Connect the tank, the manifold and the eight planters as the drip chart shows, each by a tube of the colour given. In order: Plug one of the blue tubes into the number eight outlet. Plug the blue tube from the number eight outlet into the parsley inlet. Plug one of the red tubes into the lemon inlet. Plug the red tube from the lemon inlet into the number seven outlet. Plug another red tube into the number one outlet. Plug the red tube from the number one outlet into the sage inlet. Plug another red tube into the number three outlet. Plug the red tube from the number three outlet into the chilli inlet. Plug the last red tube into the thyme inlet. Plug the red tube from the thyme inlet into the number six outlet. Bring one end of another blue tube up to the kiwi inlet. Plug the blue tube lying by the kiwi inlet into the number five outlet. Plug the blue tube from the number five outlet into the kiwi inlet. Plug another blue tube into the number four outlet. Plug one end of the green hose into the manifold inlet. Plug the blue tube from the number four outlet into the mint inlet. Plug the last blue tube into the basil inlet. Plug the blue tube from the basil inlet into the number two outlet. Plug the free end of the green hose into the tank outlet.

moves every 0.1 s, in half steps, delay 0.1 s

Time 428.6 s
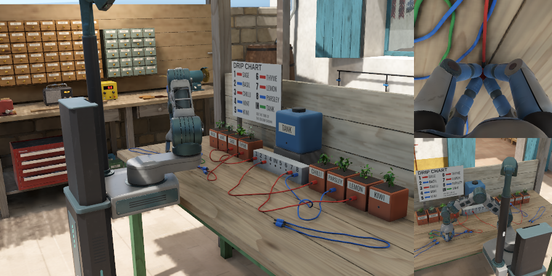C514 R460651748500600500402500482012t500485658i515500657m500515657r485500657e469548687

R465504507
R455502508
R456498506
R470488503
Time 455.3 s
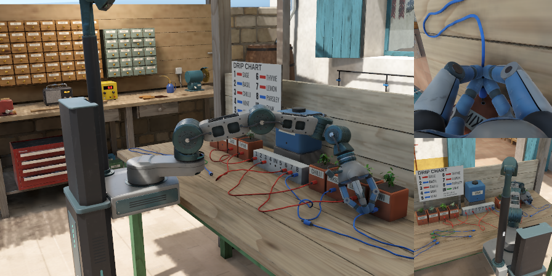C514 R625645570522583449533543584004t500489658i511500658m500512656r488500656e545579618

R507500505500498498500
Re502506504
hold
hold
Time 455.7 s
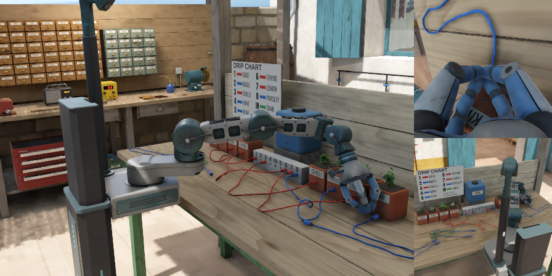C514 R626645571523583449532543584004t500489658i510500658m500512656r488500656e546584619

R500500500t500506499i494500499m500498501r502500501
Rt500505499i495500499
Rt500505499i495500499m500497501r503500501
Rm500495500r505500500
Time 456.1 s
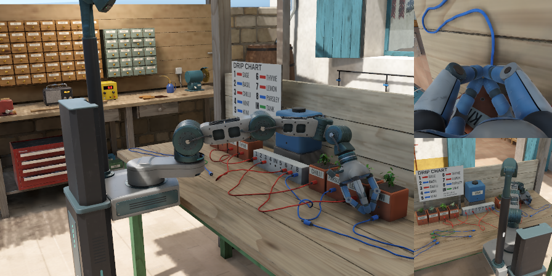C514 R626645571524583449532543584004t500489659i511500659m500512657r488500658e546584619

Rm500494499r506500499
Rt500506497i493500497m500496498r504500498
R491494495t500514493i482500490m500485491r515500491
R479484488t500522486i469500479m500472481r528500481
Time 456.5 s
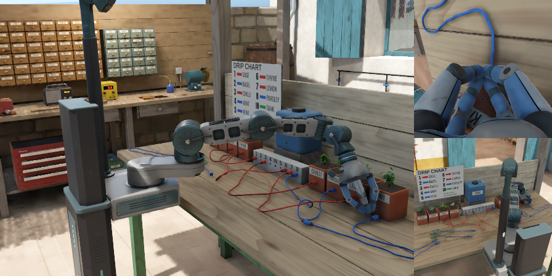C514 R626646571524583449532543584003t500489659i511500660m500512659r489500659e546584619

R468478485t500530479i458500466m500462469r538500469
R465476487507516491500r538500469
R461474488518540480500m500463470r537500470
R461472488525558471500
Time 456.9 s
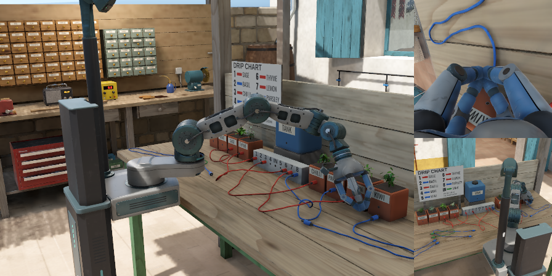C514 R620641568523583450542538583000t500491658i509500659m500509657r491500657e541568617

R463476490529568467500
R469482495529574465500t500523483i466500473m500469476r531500476
R472484497529576467500t500507493i486500488m500488490r513500490
R473486495527578469500t500491499i506500497m500507499r493500499
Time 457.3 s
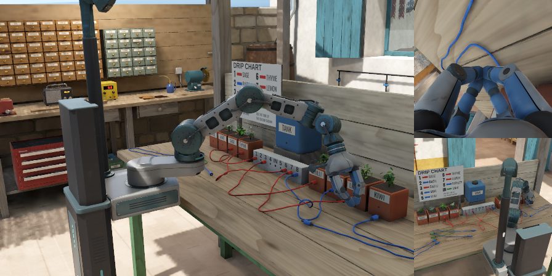C514 R612637566520588456583508555000t500491658i509500659m500509657r491500657e536558615

R477486494527578469500t500489500i512500500m500511501r489500501
R478488496527578471500t500490501i510500501
R476488496526580473500i507500501r493500501
R478490498526580473500
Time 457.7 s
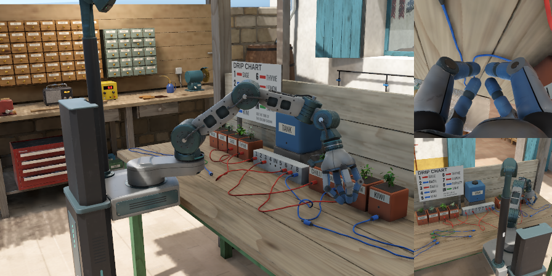C514 R607634565517592463598481499020t500480658i519500658m500519657r481500658e533554613

R480490498524580476500
R478490496524582478500m500501500
R478490498522582478500
R478490500522584480500
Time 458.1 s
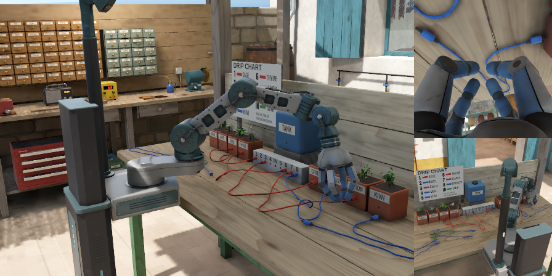C514 R602632565514595471574471440022t500479658i520500657m500520658r479500657e530553612

R478492500522584482500
R480492500521584484500
R478492498519584486500
R476490500519584486500
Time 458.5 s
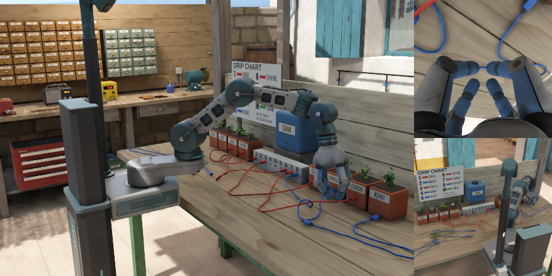C514 R597630565510597478521476405023t500479658i521500657m500521658r479500657e528552611

R476492500519584488500
R476492500517586490500
R476494500517586492500
R474492500516586494500
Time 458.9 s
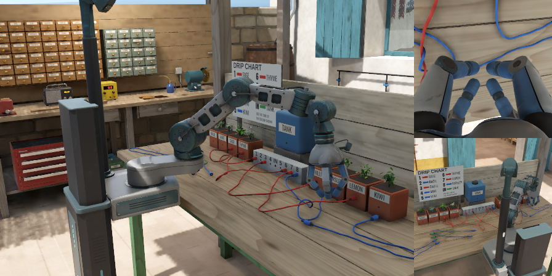C514 R592628566507599485458489410023t500479658i521500657m500521658r479500657e526551609

R472492501516586494500e489506495
R472492505514586497500
R470492505512586499500
R466492501512584501500
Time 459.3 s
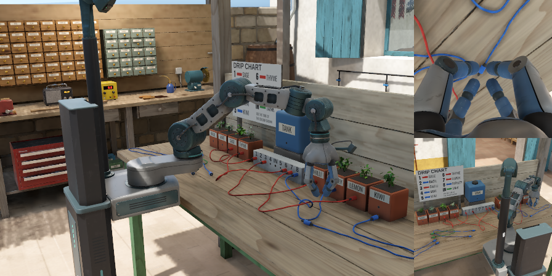C514 R586627567503600493412499452023t500479658i521500658m500521658r479500657e524552608

R462494502512580501500
R462494504508560501500
R464492505504536502500
R474494502502516502500
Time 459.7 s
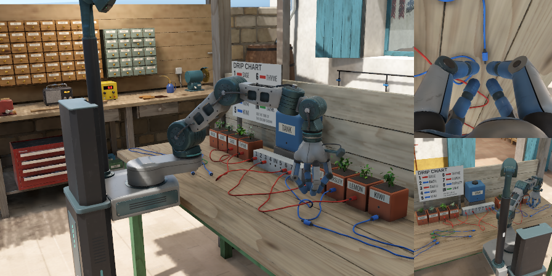C514 R578625567501600499400501500023t500479658i521500658m500521658r479500657e520550608

hold
hold
hold
R511522491500496500500
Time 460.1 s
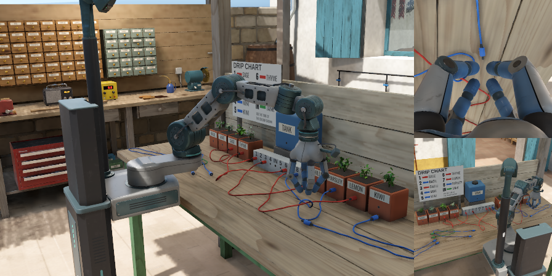C514 R576625568500600500400500504023t500479658i521500658m500521658r479500657e517549609

R522548482500492500500
R530572475500488500500
R530582475500486500500
R523580484500490500500
